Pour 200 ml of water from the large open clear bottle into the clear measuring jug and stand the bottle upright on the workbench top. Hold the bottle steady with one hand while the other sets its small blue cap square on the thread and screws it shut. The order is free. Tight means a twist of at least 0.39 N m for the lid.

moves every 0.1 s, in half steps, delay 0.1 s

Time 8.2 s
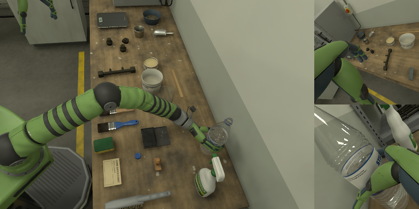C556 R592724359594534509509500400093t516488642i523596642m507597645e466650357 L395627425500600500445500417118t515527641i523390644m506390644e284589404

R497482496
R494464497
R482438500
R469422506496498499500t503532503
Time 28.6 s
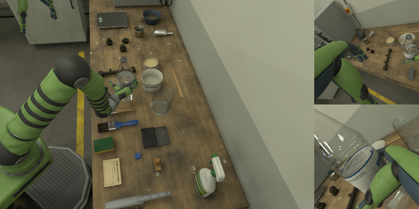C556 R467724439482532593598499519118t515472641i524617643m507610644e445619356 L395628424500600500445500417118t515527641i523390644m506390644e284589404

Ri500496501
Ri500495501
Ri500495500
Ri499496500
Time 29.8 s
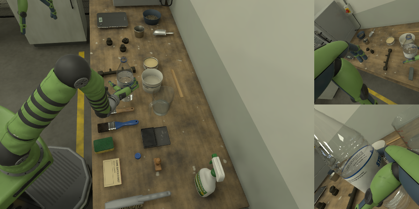C556 R467724439482532593598499519118t515472641i523610644m506610644e445619356 L395628424500600500445500417118t515527641i523390644m506390644e284589404

R509490479
R520478456
R527456427i500501500
R528438405496498498500 L502504500499500496500
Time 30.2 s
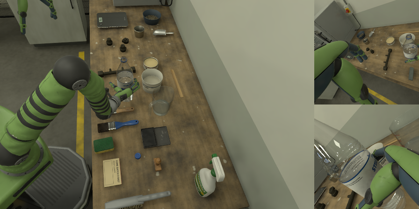C556 R470721435482532593598499519118t515472641i524609644m506610644e445618353 L395628425500600500445500417118t515527641i523390644m506390644e284589404

R526430388494498497500 L515518508493500489500
R525438382488498497500 L532540520487500478500
R524462386476498495500 L554566535476498465500
R526484390463496491500 L569588543470498454500
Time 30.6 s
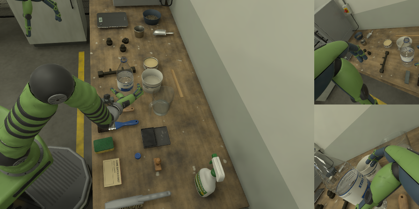C556 R475711415482537591598498520118t516472641i524610644m506610644e440607334 L399632426508600495444500417118t515527641i523390644m506390644e284589405

R529508385453496490500 L581602548465498445500
R534522377449496490500 L586610551463498441500
R536528374447494487500 L590612552463498439500
R536530374447494487500 L592616552463498439500
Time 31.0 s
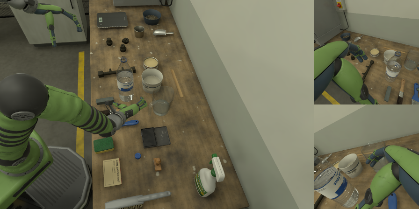C556 R481714394483561577597499523118t516472641i524610644m506610644e431600317 L416650434538589475445500416118t515528641i523390644m506390644e285590409

R534532373447494487500 L592616552463498439500
R534532375445496487500 L589616549461498439500
R533532379445496489500 L579608544461496439500
R530534387445496489500 L572604535463496443500
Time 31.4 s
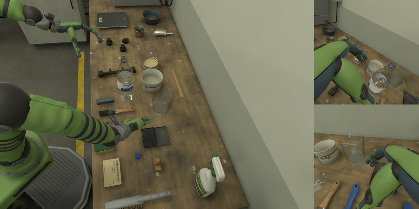C556 R487721370487584553596499526118t516472641i524610644m506610644e425598308 L435669441566563458446500416118t515528641i523390644m506390644e297595421

R527538399445496487500 L572602521470498452500
R523544412449496488500 L571602509480498467500
R517548430453494490500e519504541 L567596498e604572541
R513550441457496491500 L560588489495498491500e594560518
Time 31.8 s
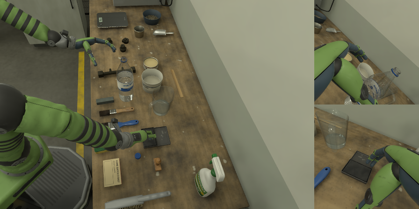C556 R493730351492597523596501528118t516472641i524610644m506610644e424597307 L449686445579536450447500415118t515528641i523390644m506390644e314609439

R512544455463496491500 L548572484
R508534465469498492500 L536560482
R505520478480498496500 L520538486500500500500
L509516491
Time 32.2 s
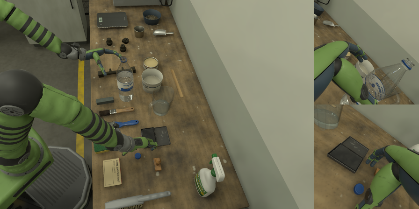C556 R495738341496600501595503530118t516472641i524610644m506610644e428599321 L458700442580533450447500415118t515528641i523390644m506390644e330619441

hold
hold
R498498500
hold
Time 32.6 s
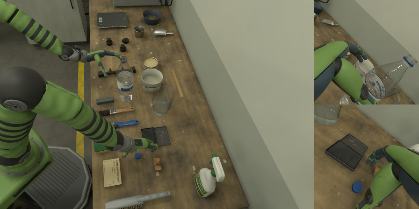C556 R496738341496600499595504530118t516472641i524610644m506610644e428599322 L458700442580534450447500415118t515528641i523390644m506390644e331620441

hold
L496498499
R498500500 L494496499
hold
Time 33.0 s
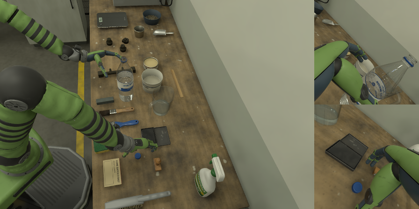C556 R496739341496600499595504530118t516472641i524610644m506610644e428599322 L458700442580534450447500415118t515528641i523390644m506390644e331620441

hold
hold
Rt500501501i500499500m500499500 L509504491
Rt500506502i500493500m500493500 L522510483
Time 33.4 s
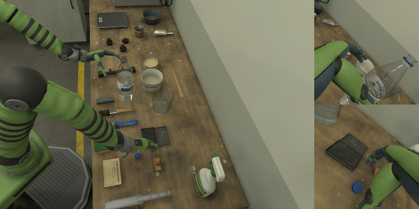C556 R496739341496600499595504530118t516472641i524610644m506610644e429599323 L458700442580534450447500415118t515528641i523390644m506390644e331619441

Rt500512502i500488500m500488500 L540518471
Rt499512504i500488500m500489500 L549524466
Rt500515501i500488500m500489500 L553524460502500500500
Rt500516501i500488500m500488500 L551526460
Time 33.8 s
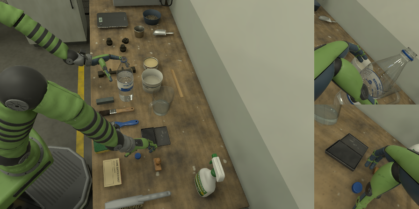C556 R496739341496600499595504530099t515484644i523597644m506598644e429599323 L466704437580534450447500415118t515528641i523390644m506390644e337622439

Ri500488500m500488500 L543520463
R496500499i500488500m500488500 L534516468
R494512499498500498500t499500500i500488500m500488500 L525512475e534512474
R490528499t500502498i500494500m500489500 L519510478e527510477
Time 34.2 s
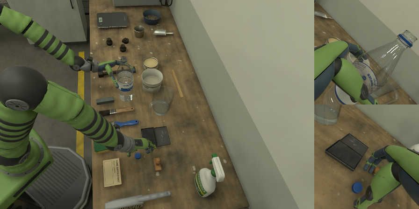C556 R496739341497600499595504530074t515494648i523582644m506583644e429599323 L474708431580534450447500415118t515528641i523390644m506390644e345627435

R490540497t500505498i500495500m500495499 L510504487e516506484
R492544497t500506500i500496500m500497499 L503500494e507504495
R494536499t500510501 Le502502498
R496526499t500503501i499497500m500497500
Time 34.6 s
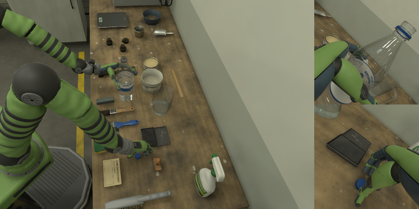C556 R495747341497600499595503530057t515503645i523574644m506575643e435603330 L476709429580534450447500415118t515528641i523390644m506390644e348628432

Rt500513502i499490498m500494499
Rt500501500i500499500m501500500
Rt500510501i500496499m500499500
Rt500498499i500506501m500503501
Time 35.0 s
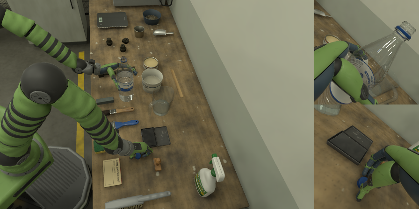C556 R495749341497600499595503530047t515509646i523569643m506572643e436605332 L476709428580534450447500415118t515528641i523390644m506390644e348628432

hold
Rt500501500i500499501m500498501 Lt500498501i500503500m500503500
Rt500505500i500491500m500491500 Lt500496502i500505500m500505500
Rt500510500m500489500 Li500505500m500505500
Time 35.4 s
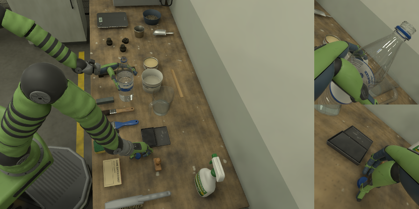C556 R495749341497600499595503530043t515511646i523569644m506570644e436605332 L476709429580534450447500415118t515526642i523393644m506392644e348628432

Rt500513501i499493498m500496498 Lt500495501i500505500m500505500
Rt501528500i499486495m500493497 Lt500495501i500505500m500505500
Rt502534498i498481493m500491496 Lt500494501i500505500m500505500
Rt502530499i498482494m500491497 Lt500493502i500505500m500505500
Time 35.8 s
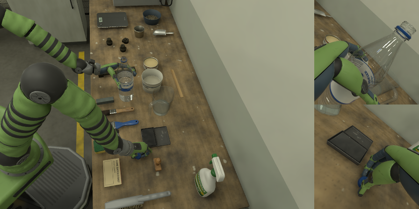C556 R495749341497600499595503530027t514522647i523563643m506564643e436605332 L476709429580534450447500415106t515520643i523399644m506399644e348628432

Rt503526499m500490497 Lt500493501i500505500m500505500
Rt503521500i498486496m500491498 Li500505500m500505500
Rt503517500i498488497m500492498 Lt499498500i500505500m500505500
Rt503515500i498489497m500493498 Lt499502500i500505500m500505500
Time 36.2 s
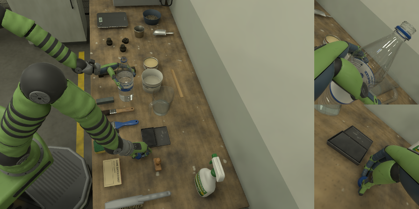C556 R495749341497600499595503530027t514522647i523563643m506564643e436605332 L476709429580534450447500415093t515513645i523405644m506405644e348628432

Rt502513500i499490497m500494498 Lt500506498i500505500m500505500
Rt502512500i499491497m500495498 Li500505500m500501500
Rt502511500 Li500505500m500499500
Rt502510500m500496498 Lt500491503i500503500m500502500
